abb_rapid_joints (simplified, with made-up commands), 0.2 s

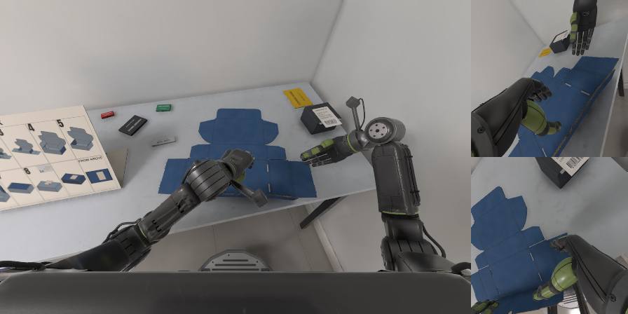R joints 16 31 2 103 60 -100 77, 446 -233 916, -12 86 -50, 54 -36 -76, 96, tips 15 -12 123, 21 105 124, 4 106 125, -12 106 122, -28 103 103. L joints 20 11 -51 130 2 -92 30, 367 -24 927, 13 -7 -99, -88 46 -15, 60, tips 14 -9 124, 21 -84 125, 4 -84 125, -12 -85 122, -28 -87 109. Torso joints 459. Base. Head 0 55. Camera 94 -2 1417, 57 0 -82, 0 -100 0
T_ROB_R: MoveAbsJ [16.2,30.8,2.2,103.3,59.8,-99.8,77.1], v10, fine, tool0;
T_ROB_R: g_MoveTo 96.0;
T_ROB_R: Set_thumb [14.9,-11.9,122.8];
T_ROB_R: Set_index [21.4,105.4,124.2];
T_ROB_R: Set_middle [4.2,106.4,125.4];
T_ROB_R: Set_ring [-12.4,106.5,121.8];
T_ROB_R: Set_little [-27.8,103.1,102.9];
T_ROB_L: MoveAbsJ [20.3,11.2,-50.7,130.0,2.5,-92.5,29.9], v10, fine, tool0;
T_ROB_L: g_MoveTo 59.6;
T_ROB_L: Set_thumb [14.4,-9.5,124.5];
T_ROB_L: Set_index [20.8,-84.1,125.2];
T_ROB_L: Set_middle [4.1,-84.0,125.2];
T_ROB_L: Set_ring [-12.5,-85.2,121.9];
T_ROB_L: Set_little [-27.7,-86.9,108.9];
Set_torso [459.4];
Set_base [0.0,0.0,0.0];
Set_head [0.0,55.1];

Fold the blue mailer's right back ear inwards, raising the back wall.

T_ROB_R: MoveAbsJ [18.4,29.7,4.1,96.1,62.3,-100.3,79.2], v150, fine, tool0;
T_ROB_R: Set_thumb [14.9,-12.1,122.7];
T_ROB_R: Set_index [21.5,105.5,124.2];
T_ROB_R: Set_middle [4.3,106.8,125.1];
T_ROB_R: Set_ring [-12.4,106.3,121.7];
T_ROB_R: Set_little [-28.3,103.6,102.8];
T_ROB_L: MoveAbsJ [18.7,6.7,-58.2,128.5,-11.5,-96.6,38.9], v150, fine, tool0;
T_ROB_L: g_MoveTo 60.0;
T_ROB_L: Set_thumb [14.5,-9.2,124.5];
T_ROB_L: Set_index [20.7,-84.5,125.1];
T_ROB_L: Set_middle [4.2,-84.2,125.0];
T_ROB_L: Set_ring [-12.5,-85.5,121.9];
T_ROB_L: Set_little [-27.5,-87.5,108.9];
Set_base [-0.1,0.0,0.0];
